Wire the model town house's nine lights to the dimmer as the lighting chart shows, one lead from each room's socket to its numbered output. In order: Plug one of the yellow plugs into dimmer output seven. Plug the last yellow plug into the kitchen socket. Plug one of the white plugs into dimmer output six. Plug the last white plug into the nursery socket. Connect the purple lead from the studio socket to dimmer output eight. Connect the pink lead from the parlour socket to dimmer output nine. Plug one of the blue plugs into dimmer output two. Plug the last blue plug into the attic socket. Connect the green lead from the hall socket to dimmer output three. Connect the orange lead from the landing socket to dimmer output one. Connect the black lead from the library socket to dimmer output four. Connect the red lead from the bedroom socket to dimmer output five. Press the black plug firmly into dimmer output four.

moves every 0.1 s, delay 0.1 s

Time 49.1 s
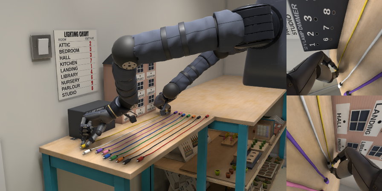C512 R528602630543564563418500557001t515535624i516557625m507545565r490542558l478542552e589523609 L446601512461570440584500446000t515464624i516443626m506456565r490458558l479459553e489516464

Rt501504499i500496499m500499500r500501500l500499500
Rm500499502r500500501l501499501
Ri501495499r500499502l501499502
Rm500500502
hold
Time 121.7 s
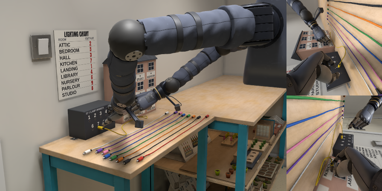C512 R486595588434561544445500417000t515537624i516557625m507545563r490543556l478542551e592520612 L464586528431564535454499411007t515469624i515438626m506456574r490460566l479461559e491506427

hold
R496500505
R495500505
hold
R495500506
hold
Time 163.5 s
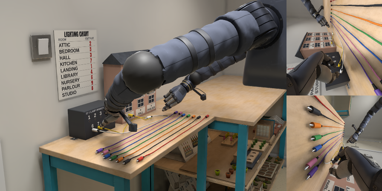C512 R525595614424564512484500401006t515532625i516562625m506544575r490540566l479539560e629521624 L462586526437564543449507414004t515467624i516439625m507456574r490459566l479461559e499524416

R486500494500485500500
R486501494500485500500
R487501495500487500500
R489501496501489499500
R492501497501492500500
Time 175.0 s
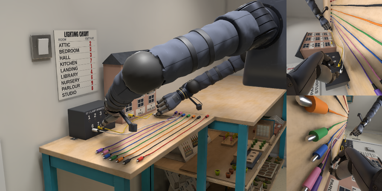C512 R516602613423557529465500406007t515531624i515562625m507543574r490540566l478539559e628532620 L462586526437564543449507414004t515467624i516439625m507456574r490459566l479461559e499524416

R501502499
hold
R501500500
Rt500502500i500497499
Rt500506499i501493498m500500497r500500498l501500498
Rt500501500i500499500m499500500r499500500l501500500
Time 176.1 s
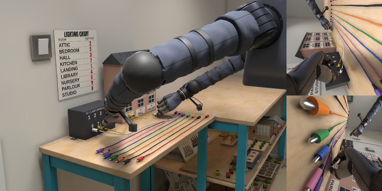C512 R517602613423557529465500406002t515534624i516558625m506544570r490540562l479540556e628532620 L462586526437564543449507414004t515467624i516439625m507456574r490459566l479461559e499524416

Rt500503499l500501499
Rm500500499
Rt501504499i501496499
hold
hold
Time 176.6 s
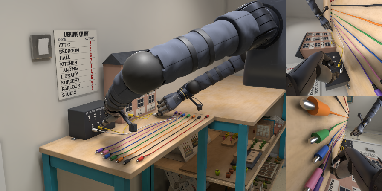C512 R517602613423557529465500406001t515535624i516558625m506544568r490541561l478541555e628532620 L462586526437564543449507414004t515467624i516439625m507456574r490459566l479461559e499524416

R500496499
R500491498i500496499
R500486497500501500500t500504499m500500499
R499482496500502500500t500505499i500495499r499500499l501500499
R498481495
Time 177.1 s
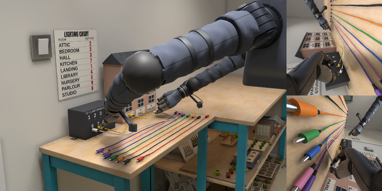C512 R517598612424557530464500407001t515535624i516558625m506544568r490541561l478541555e629530621 L462587526437564543449507414004t515467624i516439625m507456574r490459566l479461559e499524416

R497482495500501500500t501506499m500500499r500501499l500500499
R494483491499502500500i501494498r500501499l500500499
R491483488499503500500t501507498i501493498m500501499r500501499
R489482485500503500500m500501499
R488482483500503500500r500500499l500500499
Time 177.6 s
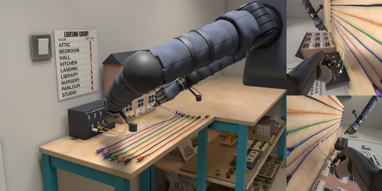C512 R513588608425558533460500408001t515535624i516557626m507544566r490542559l478541553e627522624 L462586526437564543449507414004t515467624i516439625m507456574r490459566l479461559e499524416

R488484481500503500500t500507498i501492497m500500499
R488486481500503500500r500500499
R487487482501502500500t500508498m500500499r500501499
R487488483500503500500t501508498m500500499l501501499
R485490482500503500500t501509498m500500498r500501499
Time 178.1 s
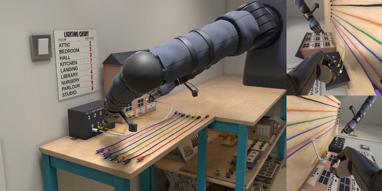C512 R506579598427557537455500411001t515535624i516557625m507545565r490542558l478541553e618512624 L462586526437564543449507414004t515467624i516439625m507456574r490459566l479461559e499524416

R484491480500503500500l500501499
R484492481500503500500t501509497r500500499
R484494482500503500500i501492497
R485495485500502500500
R486496490500502500500t501509497i501491497
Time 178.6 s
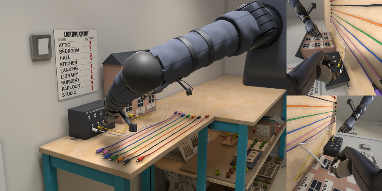C512 R498575588429557541450500413000t515535624i516557625m507545564r490543557l478542551e605507621 L462587526437564543449507414004t515467624i516439625m507456574r490459566l479461559e499524416

R486497494t502510497
R487498496r500501499
R489499500
R491501502m500501499
R495501501t501511497i501490497
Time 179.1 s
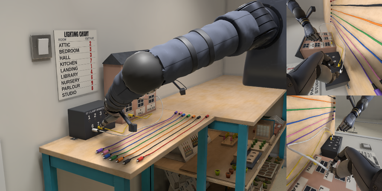C512 R491574586430557542449500414000t515535624i516557625m507545563r490543556l478542551e598505618 L462587526437564543449507414004t515467624i516439625m507456574r490459566l479461559e499524416

R499500500
hold
hold
R499499500500501500500
R498498501500503500500
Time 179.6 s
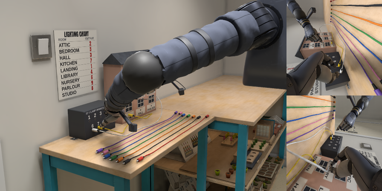C512 R490575586430557542449500414001t515536624i516557626m507546563r490544556l478542551e597506618 L462586526437564543449507414004t515467624i516439625m507456574r490459566l479461559e499524416

R497498502501503500500
R498498501501502500500
hold
R500499500
R500500500
hold
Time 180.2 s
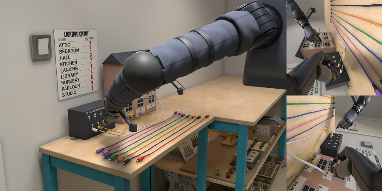C512 R489574587431557545445501416001t515536624i516557626m507546563r490544556l478542551e595504617 L462586526437564543449507414004t515467624i516439625m507456574r490459566l479461559e499524416

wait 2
Rt502514495i502486494
R500500499t502515495i503485494
R499499499t502516495i503484494
R499499500t502511497i502490497l500500499
R499499501t502508498i501492498
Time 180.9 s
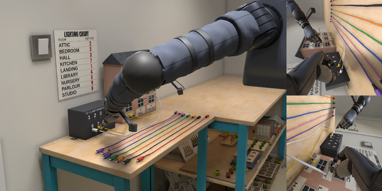C512 R488574586431557545445501416000t515536624i517556625m507546563r490544556l478542551e595504617 L462586526437564543449507414004t515467624i516439625m507456574r490459566l479461559e499524416

R499500501l501500500
R498500500m500499501r499499501
R498500501
hold
R498500502
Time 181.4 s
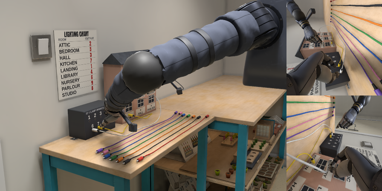C512 R488574587431557545446501416000t516535625i516557626m507545563r490543557l478542551e595504617 L462586526437564543449507414004t515467624i516439625m507456574r490459566l479461559e499524416

R498500502
R498500502t500510497i501490496
R497500503t500512496i501488495r500501499
R497500503t500514495i502487495m500500499
R497500503t500516495i502486495
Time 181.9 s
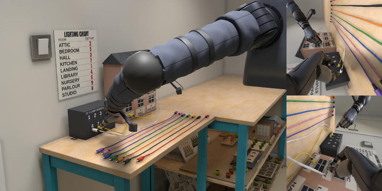C512 R487574587431557545446501416000t516536625i516556625m507545563r490543556l478542551e594504616 L462586526436564543449507414004t515467624i516439625m507456574r490459566l479461559e499524416

Rt501517494i503484494
R498500502i503483493
Rt500517494
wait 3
R497501503
R496501503
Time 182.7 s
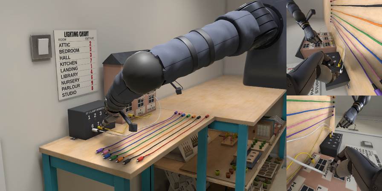C512 R487574587431557545446501416000t517536624i516556625m507545563r490543556l478542551e594504616 L462586526436564543449507414004t515467624i516439625m507456574r490459566l479461559e499524416

hold
hold
Rt500519493i504481492
Rt500521492i504480491
R496501503i502479490
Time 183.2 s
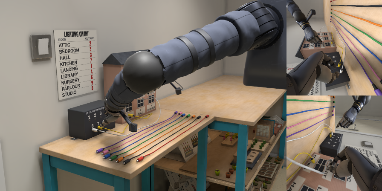C512 R487574587431557545446501416000t517536624i519556626m507545563r490543556l478542551e594504616 L462586526436564543449507414004t515467624i516439625m507456574r490459566l479461559e499524416

R498502503i499481491
R498502503t505511496i502489496
R498502503t505506498i501494498m500500501r500499501l500500501
Rt505501500i500501500m499499511r500497509l501497508
Rt504502500i500499499m500499509r500497508l501498507
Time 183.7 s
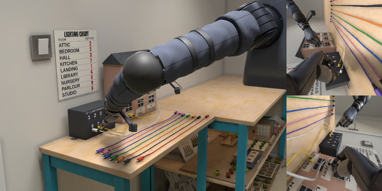C512 R485573588431557545446501416000t511542622i517551624m507545563r490543556l478542551e593504616 L462586526436564543449507414004t515467624i516439625m507456574r490459566l479461559e499524416

Rt504502500m500500508r500499507l501498506
R500502502t504503500i501496499m500500501r500500501l500500501
Rt504500500i500498500
Rt503497501i500502501m500500501r501500500
R501503501t503492501i499508501r500500501l500500501
R502503501t503492501
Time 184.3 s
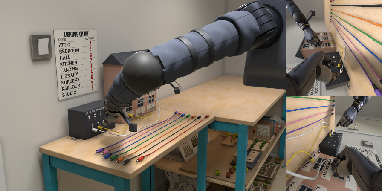C512 R485573588431557545446501416000t512541623i517553625m506543572r490540564l479539558e593504616 L462586526437564543449507414004t515467624i516439625m507456574r490459566l479461559e499524416

R503502500t502493501
R505501498
R507501497
R509501496
R508502496t501499500i500501500m500500501r500500501
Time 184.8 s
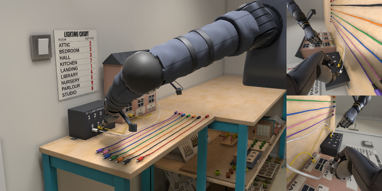C512 R488574588431557545446501416004t514533624i516560625m507544574r490540565l479539559e595505617 L462587526437564543449507414004t515467624i516439625m507456574r490459566l479461559e499524416

R506503497
R504504499
R503503499
hold
hold
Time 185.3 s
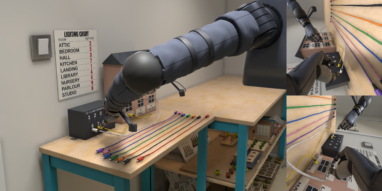C512 R491576586431557545445501416005t515532624i516561625m507544574r490540566l479539559e597506618 L462586526437564543449507414004t515467624i516439625m507456574r490459566l479461559e499524416

hold
R500501499t500504500i500495500
R500502498
R500501498i500495500
Rt500503500i501495500
Rt500503500i501495500
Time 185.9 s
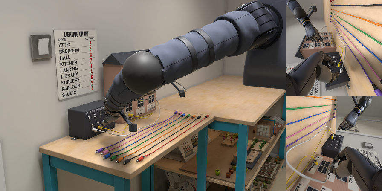C512 R491576585431557545445501416000t515536624i516556626m507544574r490540566l479539559e597507617 L462586526437564543449507414004t515467624i516439625m507456574r490459566l479461559e499524416

Rt500504500i501495499
Rt500502499m500500499
Rt500507498i501492497m500500497r500500497l500500498
hold
Rm500500497r500500497l501500497
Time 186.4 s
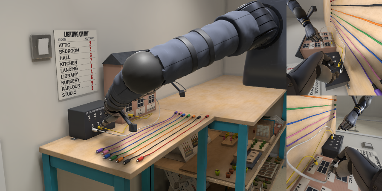C512 R491576585431557545446501416000t515537624i517553626m507544573r490540565l479539558e597507617 L462587526437564543449507414004t515467624i516439625m507456574r490459566l479461559e499524416

Ri501492498m500500497r500500497
Rm500500497l501501498
Rt501507498m500500497r500500497l500500498
R499500501t501509498i502491497m500500497l500500498
R498500502m500500497r500501497l500500498
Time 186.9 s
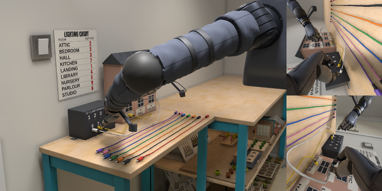C512 R491576585431557545446501416000t515537624i516552626m507544568r490540561l479540555e597507617 L462586526437564543449507414004t515467624i516439625m507456574r490459566l479461559e499524416

R498499502t501510497i502490497m500500497l500501498
R497498503t500511496i501489496r500501498
R496498503t500512496i501487495m500501498r500501498l500501499
R496498503t500514496m500501498l500501499
R495498505t501516496i502488496l500501499
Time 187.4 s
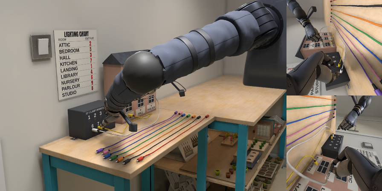C512 R490576586431557545446501416000t515536625i517549625m507544564r490542557l478541552e596506617 L462586526436564543449507414004t515467624i516439625m507456574r490459566l479461559e499524416

R494498506r500501499l500501499
R495499503
R495499503t501513496i502492497
R494499504
R493499505i501491496
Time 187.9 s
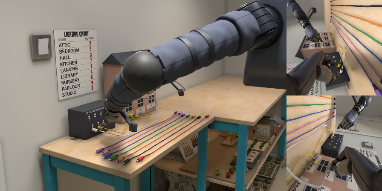C512 R489575587431557545446501416000t516540625i520546624m507545563r490543556l478542551e596506617 L463586526436564543449507414004t515467624i516439625m507456574r490459566l479461559e499524416

R493499504t500514495
R495498503
hold
R495498503
hold
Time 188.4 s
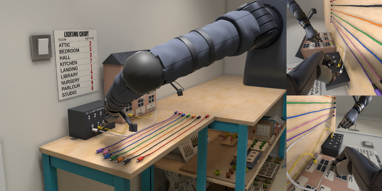C512 R488575587431557545446501416000t516539625i519544623m507545563r490543556l478542551e595506617 L462586526436564543449507414004t515467624i516439625m507456574r490459566l479461559e499524416

R496498503
hold
R497498502t500513496i499495498m500500501l500500501
R499498501t500504498i498504501m500499505r500498503l501498503
R500498501t500495499i498516503m500500506r500498507l500499505
R502498499t500493499i498514501m500499508r500498508l500498504
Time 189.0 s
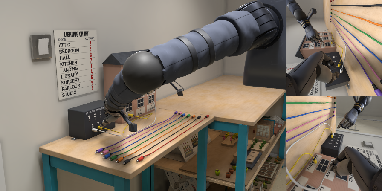C512 R488575587431557545446501416000t515538625i518545624m507544566r490541558l478541553e595506617 L462586526437564543449507414004t515467624i516439625m507456574r490459566l479461559e499524416

R503498498i497518501m500500507
R503498497t500496500i497517498l500500502
Ri498512499r500500502l501500502
R501500499i500502500
Ri500496501l500500501
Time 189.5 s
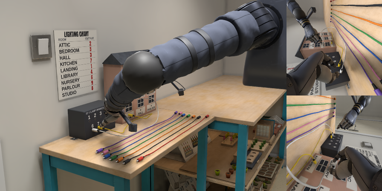C512 R489575586431557545446501416010t515531624i515568624m507544574r490540566l478540558e596506617 L462586526437564543449507414004t515467624i516439625m507456574r490459566l479461559e499524416

Ri500495501l500500501
hold
Ri500498500
R499499501l500499501
R498498502
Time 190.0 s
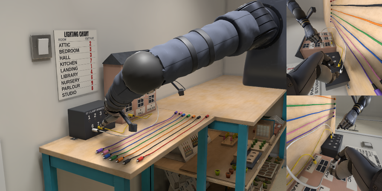C512 R490575586431557545446501416008t515531624i515563625m507544574r490540566l478540559e596506617 L462587526437564543449507414004t515467624i516439625m507456574r490459566l479461559e499524416

R497497502
R497498501
R497499501
hold
hold
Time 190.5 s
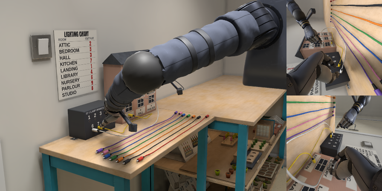C512 R488574587431557545445501416008t515531624i515563625m507544574r490540566l478539560e595505617 L462587526437564543449507414004t515467624i516439625m507456574r490459566l479461559e499524416

Ri500499500
R499499500t500505500i501495500
R499499501
Rt500505500i501495500
Rt500499500i500495500
Rt500504499i500496499r500500499
Rt501508497i501492497m500500498r500500497l501501498
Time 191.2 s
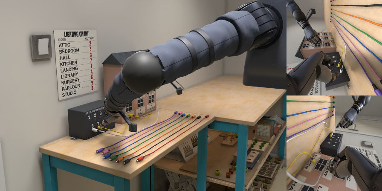C512 R488574587431557545446501416003t515534625i516558626m507544574r490540566l478539560e595505617 L462586526437564543449507414004t515467624i516439625m507456574r490459566l479461559e499524416

Rt501513496i502491496m500500497
Rm500500497r500500497l501501497
Ri502490497m500500497r500500497
Rm500500497r500500497l500500498
Ri501489496m500500497r500500497l500500498
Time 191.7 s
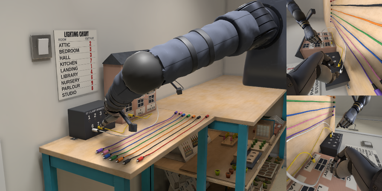C512 R488574588431557545446501416000t515535624i516557625m507544571r490540562l479540557e595505617 L462587526437564543449507414004t515467624i516439625m507456574r490459566l479461559e499524416

hold
Rt501513496i502487495m500500497r500501497l500501498
R499500500t502520493i503481492m500500497l500501498
Rt503521492i504480491m500500497l500501498
R499500500m500500497r499501498l500501498
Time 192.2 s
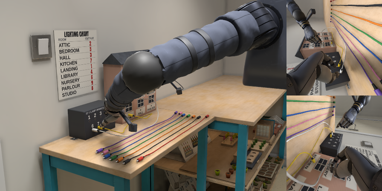C512 R488574587431557545446501416000t515536624i516557625m507544566r490541558l478541553e595505617 L462586526437564543449507414004t515467624i516439625m507456574r490459566l479461559e499524416

R498500500
R498501501
R498501502t502521492m500501499r500502499l500500499
R497501502
hold
